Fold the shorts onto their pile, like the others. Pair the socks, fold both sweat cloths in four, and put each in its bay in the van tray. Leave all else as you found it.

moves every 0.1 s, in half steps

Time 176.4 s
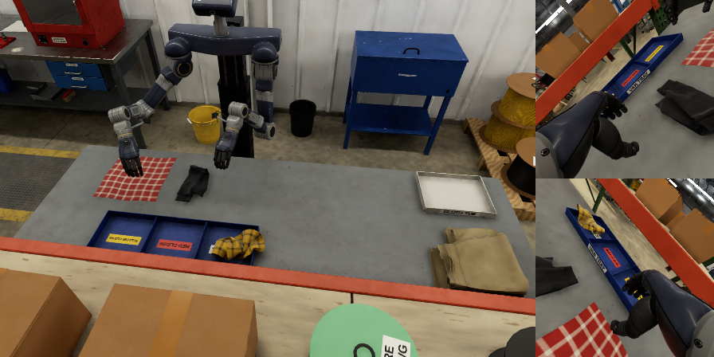C545 R354754526504599487536487408060t515509624i521584626m504584625r488585622l473587609e336745623 L443758541493599484540517590060t515491624i521416625m504416625r487415621l472413609e488769614

B495462502
B494455503
B493450503
B493445504
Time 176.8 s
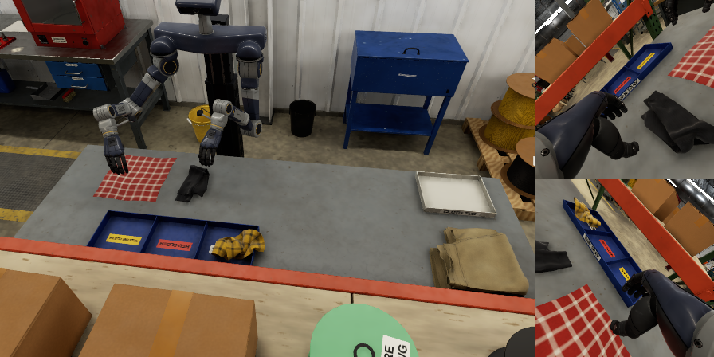C545 R336754531505599487536486408060t515509624i521584626m504584625r488585622l473587609e317745628 L425758546493599484539517590060t515491624i521416625m504416625r487415621l472413609e470769620

B493441504
B492438504
B491436504
B492436504
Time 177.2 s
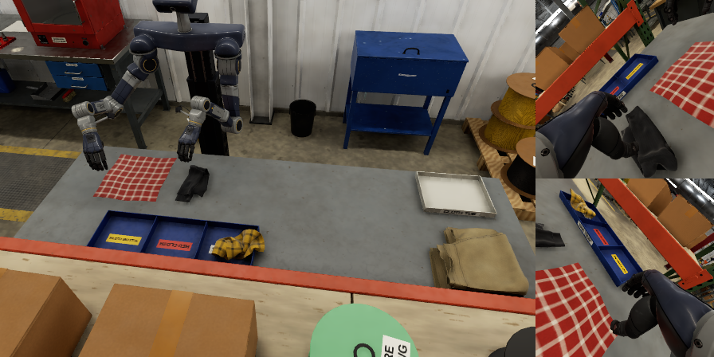C545 R314754537505599487538486408060t515509624i521584626m504584625r488585622l473587609e291745634 L403758553493599484538517591060t515491624i521416625m504416625r487415621l472413609e444769628

B492438504
B492441504
B493444504
B494449503
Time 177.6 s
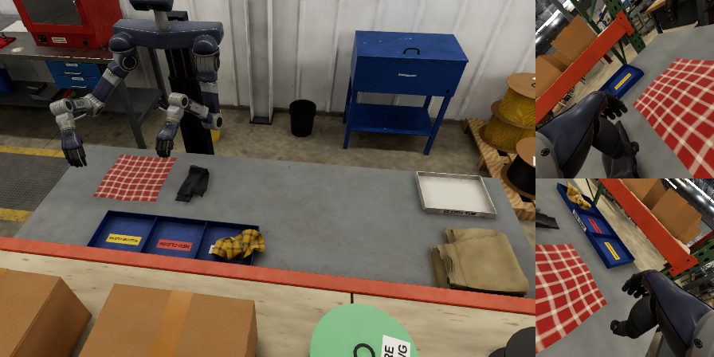C545 R286754544506599487539486409060t515509624i521584626m504584625r488585622l473587609e265745640 L375758561494599484537517591060t515491624i521416625m504416625r487415621l472413609e418769635

L504500501 B494455503
B494462503
B495469502
B497477501
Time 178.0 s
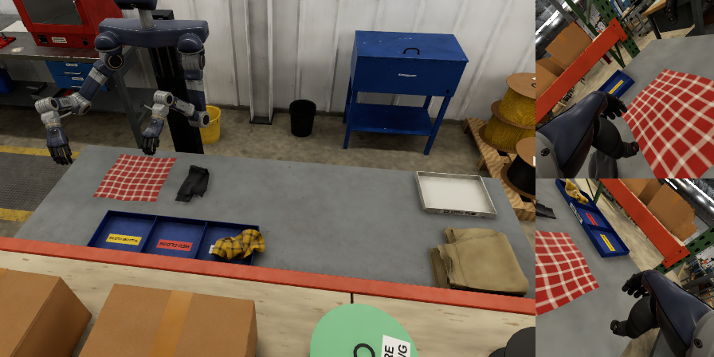C545 R270754548506599487540486409060t515509624i521584626m504584625r488585622l473587609e249745643 L358758566494599484536517592060t515491624i521416625m504416625r487415621l472413609e402769641

B498486501
hold
hold
hold
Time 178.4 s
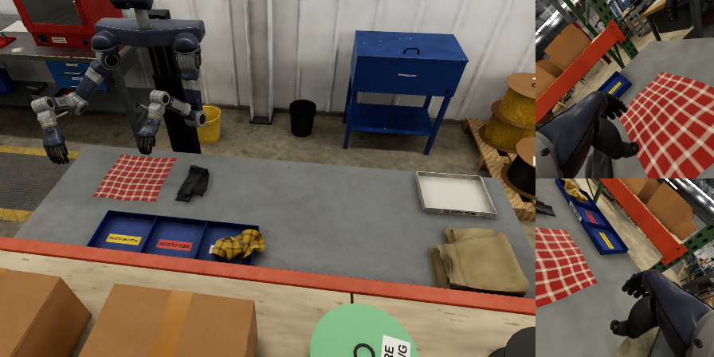C545 R267754548506599487540486409060t515509624i521584626m504584625r488585622l473587609e245745644 L355758566494599484536517592060t515491624i521416625m504416625r487415621l472413609e398769642

hold
hold
hold
hold
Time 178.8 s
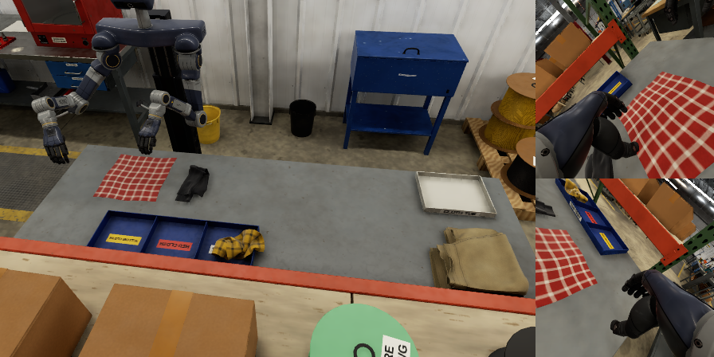C545 R267754548506599487540486409060t515509624i521584626m504584625r488585622l473587609e245745644 L355758566494599484536517592060t515491624i521416625m504416625r487415621l472413609e398769641

hold
hold
R514504496502510501500t500501500i500499500m500499500r500499500l500499500 L504504485502496499500t500499500i500501500r500501500l500501500
R526512489504520501500t500502500i500498500m500498500r500498500l500498500 L506508466506490500500r500502500l500502500
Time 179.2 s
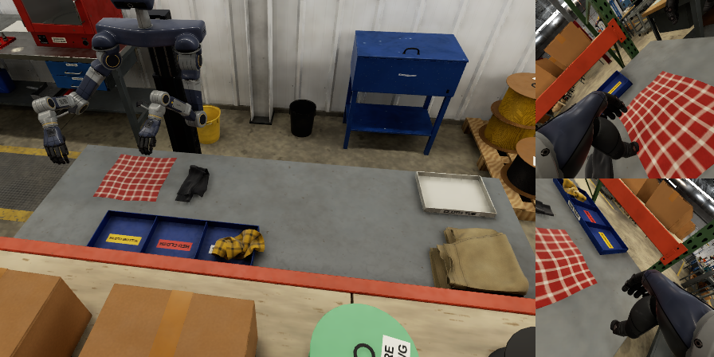C545 R268755548505599488537487408060t515509624i521584626m504584625r488585622l473587609e246745644 L356759565495599485535516592060t515491624i521416625m504416625r487415621l473413609e398769640

R539520482508528502500t500506500m500499500 L508514450509486498500t500495500i500503500m500501500
R548526477508532502500t500502500i500498500m500497500r500498500l500498500 L509520440509484496500t500497500m500503500r500502500l500502500
R552532478508532502500t500505500i500498500m500498500 L510524438509486498500t500493500i500504500m500502500
R549534483508530500500t499500500i500498500m500497500r500498500l500498500 L511524441509486498500t500499500i500502500m500503500r500502500l500502500
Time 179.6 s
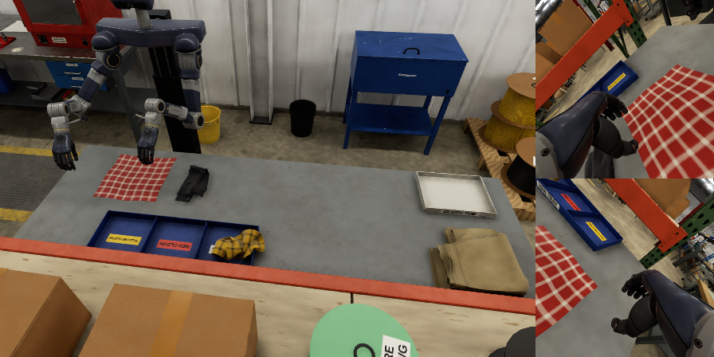C545 R277761543502600493515493401053t515513624i521582626m504582625r488583622l473584609e251746638 L357763553497600492525508597053t515487624i521419625m504418625r488418621l473416610e397765631

R542536483506528502500t500504500m500499500 L510526445507486498500t500496500i500503500m500501500
R539538480506524502500t500499500r500498500l499498500 L509530448504488499500t500501500i500500501r500502500
R541540481504520501500i500499500m500499500 L506534450504490499500i500500501m500501500
R540540483504518501500t500499500m500499500 L506536452504492499500i499500500l500501500
